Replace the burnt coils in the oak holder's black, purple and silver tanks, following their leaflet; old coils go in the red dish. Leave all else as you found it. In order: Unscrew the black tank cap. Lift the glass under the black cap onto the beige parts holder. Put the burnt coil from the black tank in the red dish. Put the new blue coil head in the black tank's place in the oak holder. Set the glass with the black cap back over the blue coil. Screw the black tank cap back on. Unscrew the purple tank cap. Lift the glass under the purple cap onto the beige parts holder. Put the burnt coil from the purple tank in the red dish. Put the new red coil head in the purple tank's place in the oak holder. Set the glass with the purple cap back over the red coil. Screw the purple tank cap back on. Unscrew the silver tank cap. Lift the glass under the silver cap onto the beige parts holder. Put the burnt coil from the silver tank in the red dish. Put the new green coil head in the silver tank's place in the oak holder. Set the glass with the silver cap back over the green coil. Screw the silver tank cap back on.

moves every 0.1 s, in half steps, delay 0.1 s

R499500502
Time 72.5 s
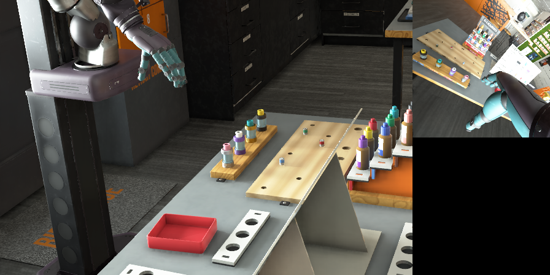C523 R464623644500600500587500451096t515488623i521606624m504606625r487607622l472604602e375536704

B505499500
B518496500
B532492500
B540489500
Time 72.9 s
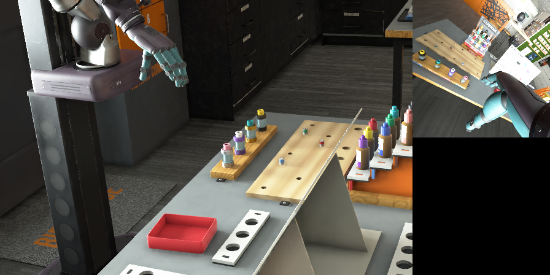C523 R466623642500600500587500451096t515488623i521606624m504606625r487607622l472604602e377536703

B537490500
B524494500
R496496505
hold
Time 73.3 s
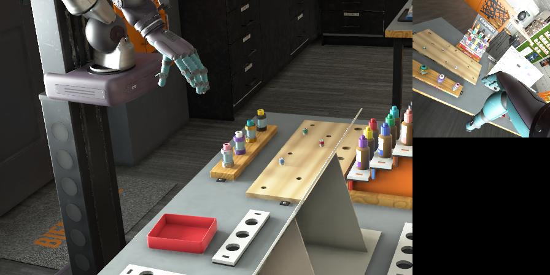C523 R478624631500600500587501451096t515488623i521606624m504606625r487607622l472604602e387536692

hold
hold
hold
hold
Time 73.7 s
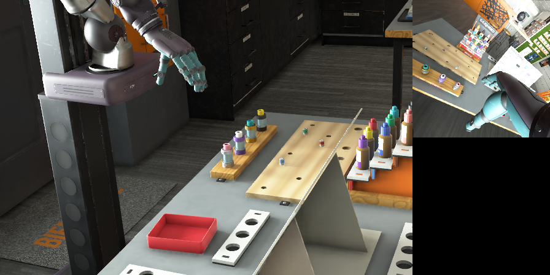C523 R476623632500600500587500451096t515488623i521606624m504606625r487607622l472604602e387536693

hold
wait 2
Ri501500500r500492501l500499501
Ri502500500m501500500r500462496l502480507
Rm502500500r502438471l505448498
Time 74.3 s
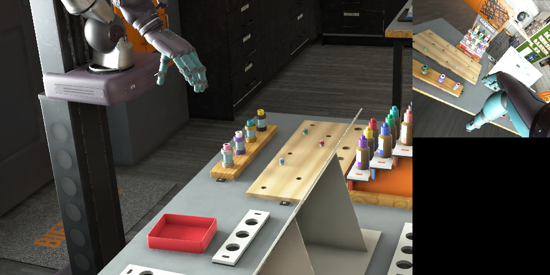C523 R476623632500600500587500451096t515488623i522605624m504606625r487600622l472603603e387536693

Ri502500500r503449450l507439471
Rr503477453l505462452
Rl502489465
Rr500500492l500501484
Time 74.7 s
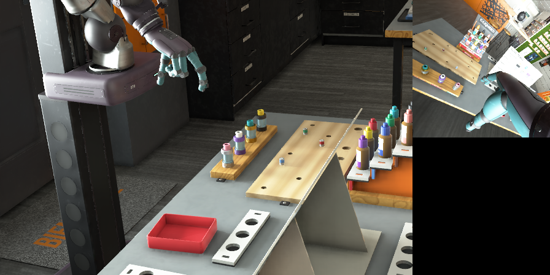C523 R476623632500600500587500451096t515488623i524605624m506606625r490540571l479538568e387536693

hold
R508504508500510500500t500511501i500485501m500488500r500500499
R519512522500526500500t500512501l500500499
R529520533500540500500t500514501i500488500m500488500
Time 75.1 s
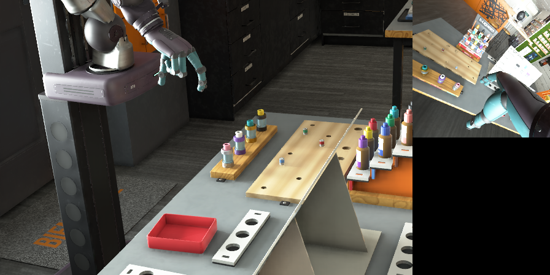C523 R477623633500600500586500449088t515494624i524595626m506599625r490540566l479539560e388536693

R534524541500548500500t500512500i500489500m500488500e615442575
R534524541500550500500t500512500i500488500m500488500e619452577
R532524541500550500500t500512500i500490500m500488500e612464574
R530522540500550500500t500504500m501495500e601474567
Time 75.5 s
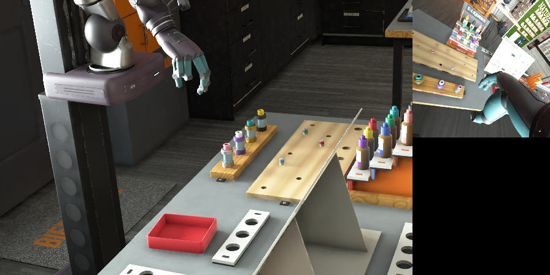C523 R482627639500600501571501429057t515510624i524580626m506584625r490540566l478539560e404527703

R530520540498550499500t500503500m501495500e581484549
R530520540498550499500t500503500m500497500
R530520540498550499500t500505499i499496499m500497499
R533522539498552499500t501522496i499488498m499489497r500500498l501501498
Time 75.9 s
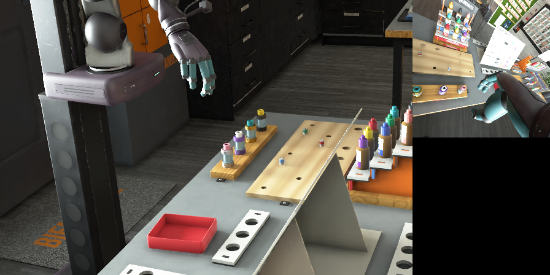C523 R487631645499600501549501413047t515516624i524577626m506577625r490540566l478539560e418524711

R535524540498554499500t500501500i500501500m500499500r499500500l501500500
R546530553498568499500t500494501m500503501
R560536571498586499500r500500501l500500501
R574542585498606499500
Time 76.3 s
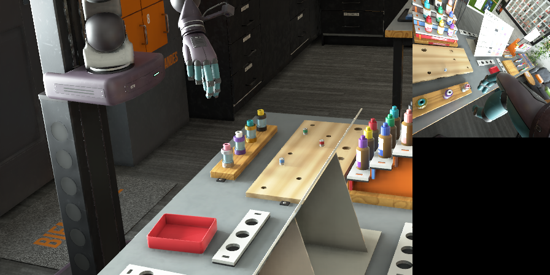C523 R493635652500600501520501402042t515519624i524576625m506576625r490540566l479539560e424524707

R581550593498620499500t500499500
R583554598500626500500e676586401
R583558603499630502500e682596435
R583558603501630503500
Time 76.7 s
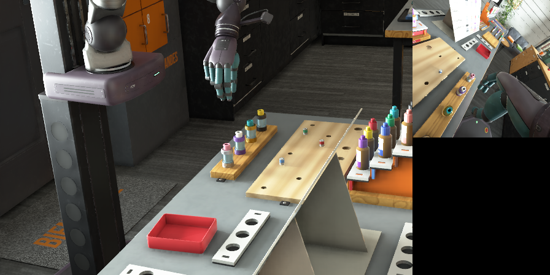C523 R506643666501600500458500409045t515517624i524577625m506577625r490540566l479539560e444533690

R584558601501628503500
R577556593501616503500e637588513
R565554579502598501500e613568542
R550556564502578501500e595546573
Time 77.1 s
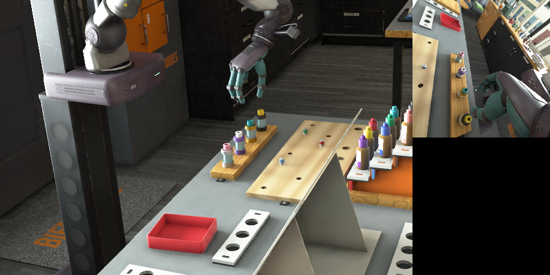C523 R519652681500600499410499456045t515517624i524577625m506577625r490540566l479539560e470548686

R534564541501552498500e575534577
R521570522501530498500e561532569
R509566509e545528551
R504552502e532522536
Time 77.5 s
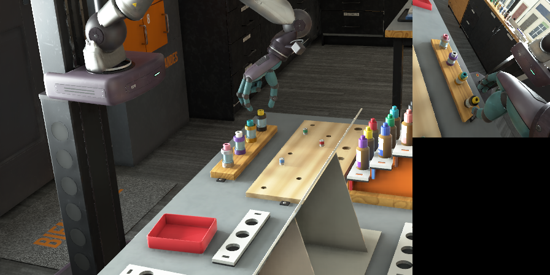C523 R525662688499600500401499483045t515517624i524577625m506577625r490540566l479539560e483555697

Re518512523
R498514499
hold
hold
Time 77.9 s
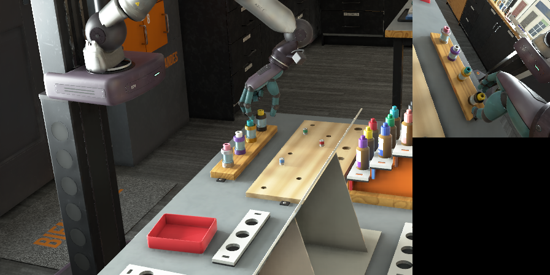C523 R526668688500600500401500484045t515517624i524577625m506577625r490540566l479539560e487558702

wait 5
R496496498
R495496498
hold
hold
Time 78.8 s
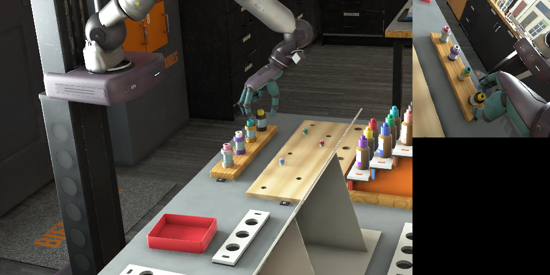C523 R526668688500600500401500484045t515517624i524577625m506577625r490540566l479539560e487558702

hold
R496500500500496500500t500503500i500498500m500498500
R494502499500494500500t500512500i500488500m500488500e502498514
R494502499500490500500t500512500e504496521
R496500500500488500500t500505500i500495500m500495500e502494525
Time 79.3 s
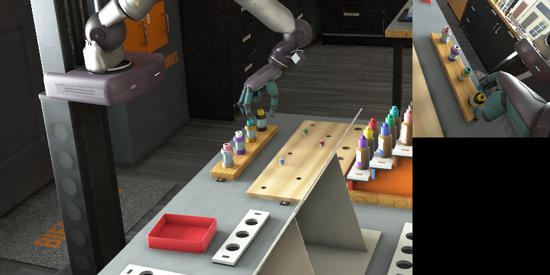C523 R525668688500600500402500483036t515521624i524573625m506572625r490540566l479539560e487557702

R496500500500470500500t500505498i500499499m500500499r500500499l500500499
R496500500500448500500t501512497i499497499m500497498r500500497l500500497
R496498500500414500500t501519494i499493498m500493497
R496498500500384500500t501519494i499493498r500500497l501500497
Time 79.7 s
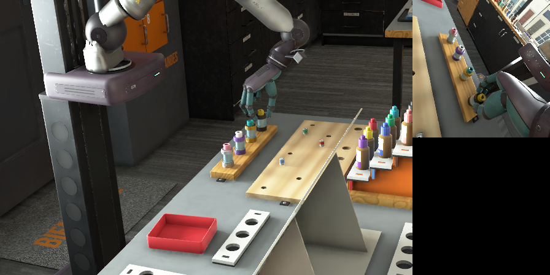C523 R525668688500600500405500470024t516527624i524566625m506566624r490540565l479539559e487556706

R494498499500364500500t500520494i499492498m500493498r500500497e459446534
R495498498500352500500t497519494r500500497l501501498
R496498500500350500500t495518494r500500497l500501498
R496498500498348499500t492518494i500495499m500494498r500500497l500500498e436444515
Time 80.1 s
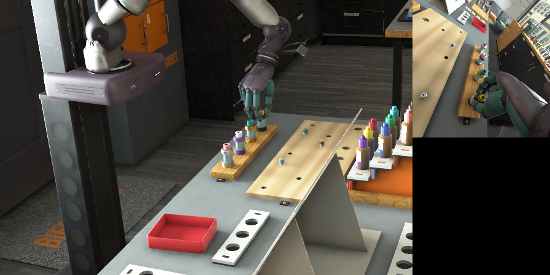C523 R525668688500600500443500418019t522529624i523562624m506564624r490540561l479540555e482548712

R494498499498348499500l500500498e434448501
R494498499498350499500
R492498499499362502500t494519494i499497499r500501498l500501498e444464484
R491498500499376502500e452474470
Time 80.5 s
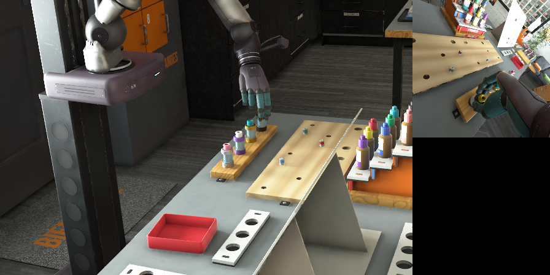C523 R526668688501600500522500402019t519528624i524561624m506564624r490540558l479540553e472540713

R489500500499388502500e452484431
R490500498500394500500r499502499l500501499e448492400
R491500496502396501500e441504373
R493498497502396501500
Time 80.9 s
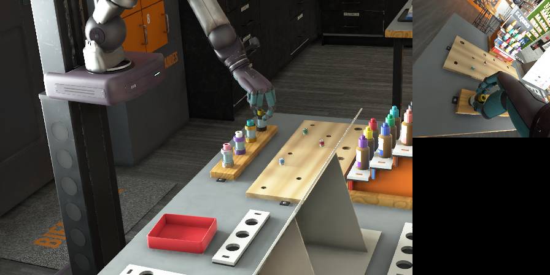C523 R525668689500600500581500441020t518529624i523563624m506565624r490542556l478542551e462537701

R494500495502398501500t493518494i499495498m500491497r500501500
R494500495500398500500
R494498493501396498500
R495498491502382496500
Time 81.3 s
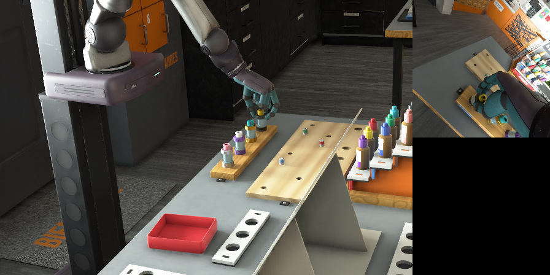C523 R525668689498600500599502486020t516530624i523563624m506566625r490543556l478542551e454540684

R498498490502368496500t497516495m499489496
R500498491503356497500
R501498492503352497500
R501500492503350499500
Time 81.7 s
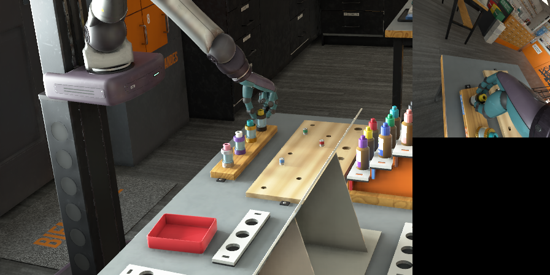C523 R524668689499600499586502551020t515530624i523563624m506566625r490543556l478542551e446550666

R502500495503348499500e620524549
R504500495501348498500e641520581
R503500497501348498500e651522609
R504500500500350500500e649526632
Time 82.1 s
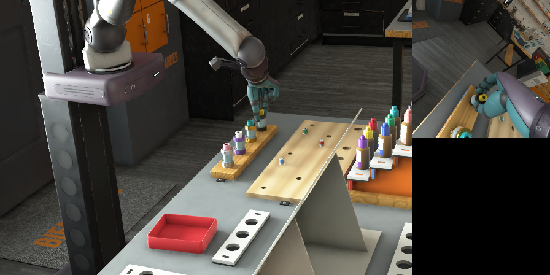C523 R524668688500600500522501598020t515530624i523563624m506566624r490543556l478542551e461554670

R504500502500350500500e644530658
R503500503499348502500t499517494e631534683
R503500503499348502500e613538704
R502500505499348502500e590542720
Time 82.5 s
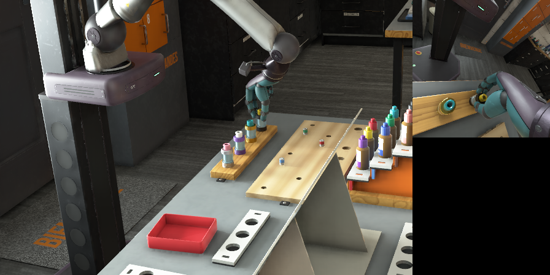C523 R524668687501600500444501583020t515530624i523562624m506566624r490543556l478542551e483557692

R502500505499348502500e564546730
R501500507499348502500i500497500e536548735
R499498506499348502500e507548731
R498498505499348502500e479544718
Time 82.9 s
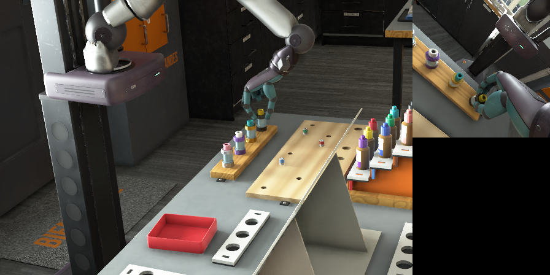C523 R525668687501600500401501516020t516529624i523562624m506565624r490543556l478542551e495563726

R496498505499360502500e462536684
R496498505499402502500
hold
R494500504499480502500t495518494i499496498
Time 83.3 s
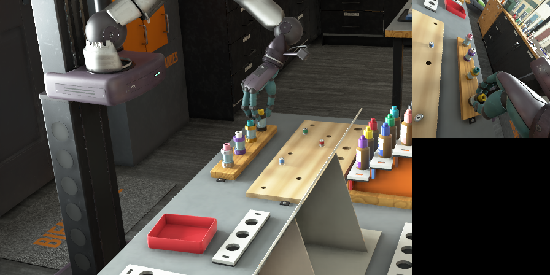C523 R525668688501600501417501444020t518529624i524563625m506565624r490543556l478542551e491568755

hold
R492500503
Rt495516495i499496499m500492497
R493500501500506500500t498507498i499498500m500496499e505514509
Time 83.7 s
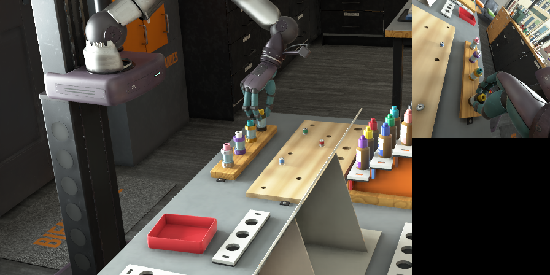C523 R525668688500600500422500437020t518529624i524563624m506565624r490543556l478542551e490569758

R493500501500516500500t500499500i500501500m500501500e511530514
R494500499500548500500t500498500i500503500m500503500e529566513
R496500500500586500500t499497500i500505500m500505500e548590491
R500502500500618500500t498493500i500509500m500508500r500498502l500499501
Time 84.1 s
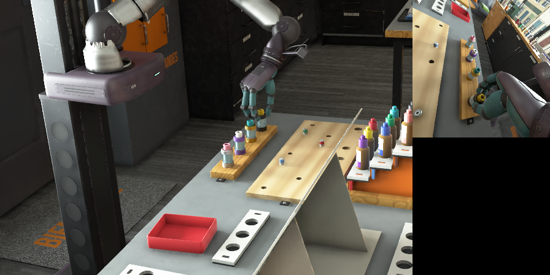C523 R525668688500600500414500448026t519525624i524565624m506567624r490543556l478542551e491572759

R501502498500636500500t497492500i500508501m500506501r500499504l501498505
R501500498502642501500t498494500m500504501l500499504
R498498499503646499500t498498501r500499506l501498504
R497498501503646499500t499500500i500501500l501498503
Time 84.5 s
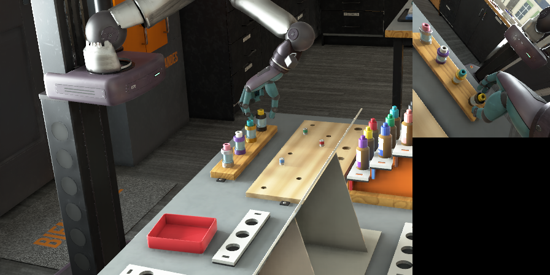C523 R525668688500600499401500517041t516518624i524574625m506574625r490541560l478540555e500583751

R498498499503646499500r500499505l501499503e510470404
R498498499503646499500t500501500r500500502e500454412
R498496499503646499500r500500502l500500501
R498496499503648499500l500500501
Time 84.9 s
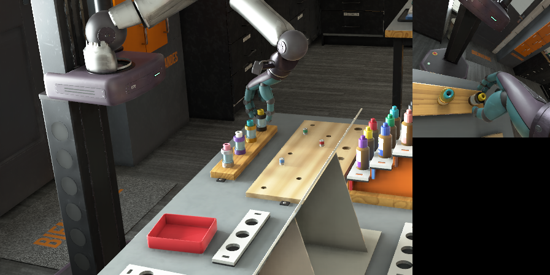C523 R525668688500600499443501582041t515518624i524575625m506574625r490540565l479539558e502580736

R498496499503648499500
R498498499503648499500
R496498498501646498500
R496498498501646498500e469452535
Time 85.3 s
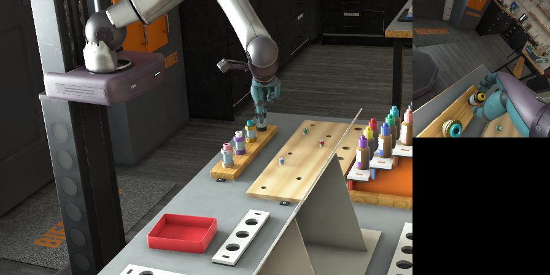C523 R525668688500600500519500598041t515519624i524575625m506574625r490540566l479539559e500572731

R497498501500644500500
R497498501500644500500
R496498498500644500500e454458583
R496498498501646498500
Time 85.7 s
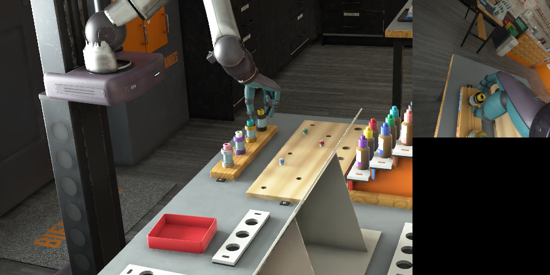C523 R525668688499600500583501556041t515519624i524575625m506574625r490540566l479539559e495565737

R496498498498646499500e440468609
R496498500498646499500
R496498500498644499500e427470599
R495500502498636499500
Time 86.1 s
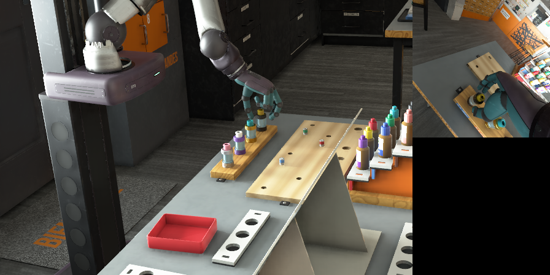C523 R525668688499600501598501480041t515519624i524575625m506574625r490540566l479539559e486559752

R496500500498624499500
R498498499498614499500
R502494496496618498500e465418386
R503490497496626500500
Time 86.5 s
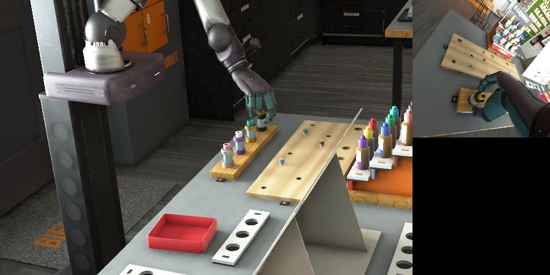C523 R524669688500600502563501422041t515519624i524575625m506574625r490540566l479539559e476550756

R501492503497636501500
R496496509501642503500
R496500509503644503500
R497500507503644503500
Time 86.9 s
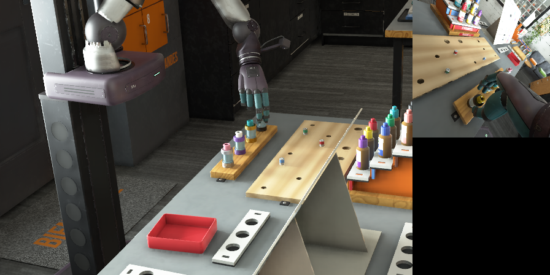C523 R525668687501600499494499400041t515519624i524575625m506574625r490540566l479539559e476545742

R498500505504644502500
R498500504502644501500e566562455
R499500502502644501500
R502498501502640501500
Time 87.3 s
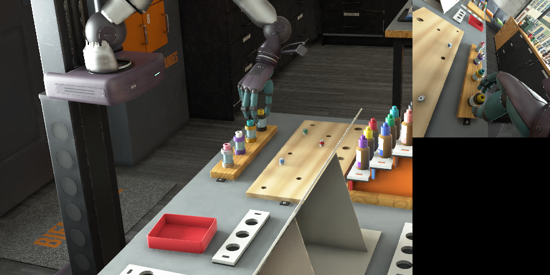C523 R525668688501600499425500434041t515519624i524575625m506574625r490540566l479539559e486553738

R502498501502604501500
R503498499502562501500
hold
hold
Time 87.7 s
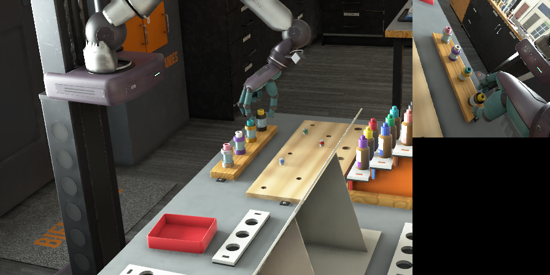C523 R525668688500600499401500483041t515519624i524575625m506574625r490540566l479539559e493560730

hold
R498498499
R498498499500498500500t500511500i500490500m501489500
R498498499500494500500t500512500i500488500m501488500
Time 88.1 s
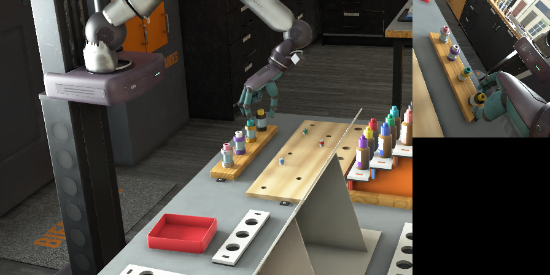C523 R525668688500600500401500485036t515521625i524572625m506572625r490540566l479539559e493561729

R498498499500492500500t500502500i500498500m500499500
R498498499500490500500t501507498i499499499m499499499r500500499
R498498499501480498500t501515495i499495498m499494497r500500497l501501498
R498498499501462498500t502522493i499489497m500489496
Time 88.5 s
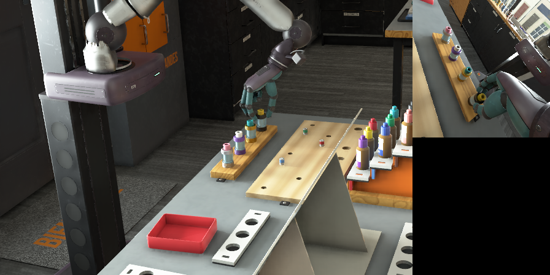C523 R525668688500600500402500481024t515527624i524567625m506567625r490540566l479539559e493561730

R496498498500434500500r500500497l501500497
R496498498500402500500r500500497l500500498
R496498498500374500500r500500497l500500498
R496496498500358500500r500500497l500500498
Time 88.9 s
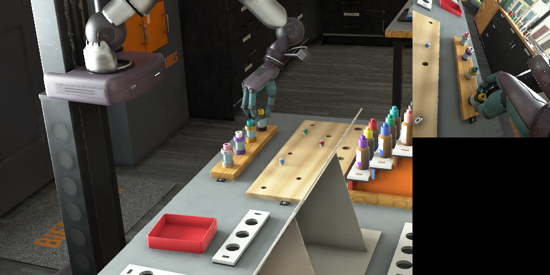C523 R525668688500600500416500446021t516529624i524564624m506565624r490540562l479539556e490557734

R497496497498352499500t501520494i498493498r500500497l500501498e434438534
R497496497498350499500
R497496497498350499500r500501498l500501498
R497496497498350499500
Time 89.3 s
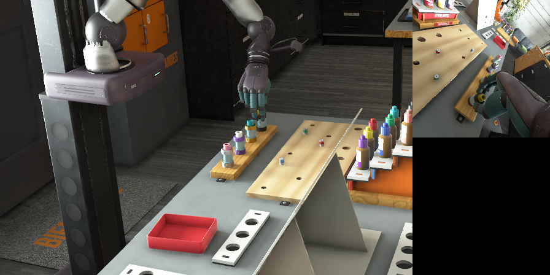C523 R525668688500600500480500402021t515528624i523563624m506564624r490540559l479540553e480548740

R496498498498356499500
R496500500500368500500i500495499m500495498r499501499l500501499
R493500501502380501500e514554601
R496498500502378501500
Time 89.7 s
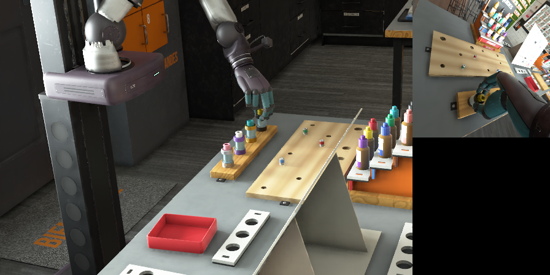C523 R525668688500600500554500416021t516527624i523563624m506563624r490541557l478541552e474545747

R497496497500368500500t500521493i499493498m500494498r500501499
R500496496499358497500
R500496496499354497500
R500498496502352496500m500491497r500501499e570536402
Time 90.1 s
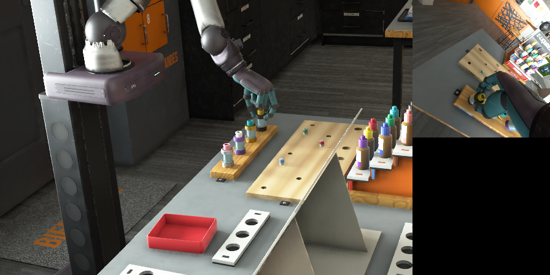C523 R525668688498600500596502472021t517529624i524565625m506565625r490542556l478542551e481554754

R500498496502350496500
R500498496503350497500
R499498497503350499500e552550412
R499498497503350499500
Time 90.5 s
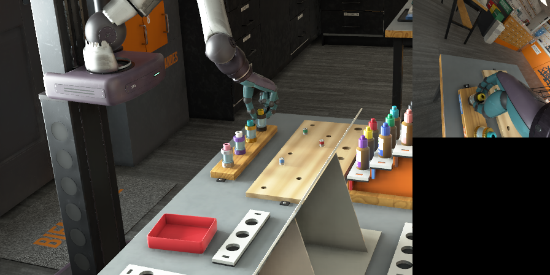C523 R525668688500600499586501551021t517529624i524565625m506565625r490543556l478542551e490559739

R499498497502350501500
R499500497502350501500
R498500499502350501500e533556480
R498500499502350501500
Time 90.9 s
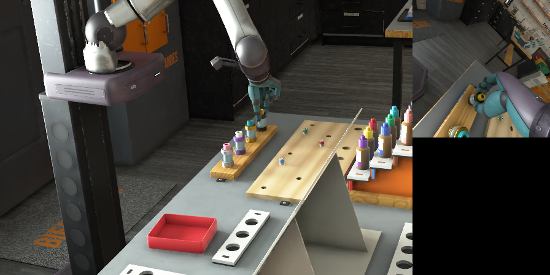C523 R525668688500600499521501598021t516529624i524565625m506565625r490543556l478542551e497567730

R496500498502350501500
R498500499502350501500
R498498499500350500500
R498500499500352500500e502530573
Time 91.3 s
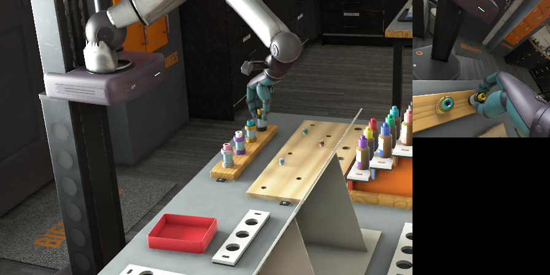C523 R525668688501600500443500582021t516529624i524564625m506565625r490543556l478542551e501574730

R498500499499352502500
R498500499499350502500e481516606
R498500499499350502500e470528631
R496500498498350499500e458550659
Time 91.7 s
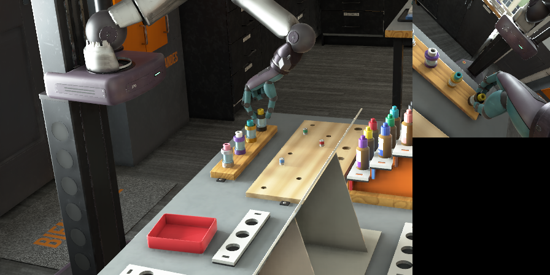C523 R525668688500600501401500515021t516529624i524564625m506564625r490543556l478542551e500577742

R496500500498350499500e443562672
R496500498497382501500e448554637
R496498498497426501500t499520494m499493498
R497500497497466501500
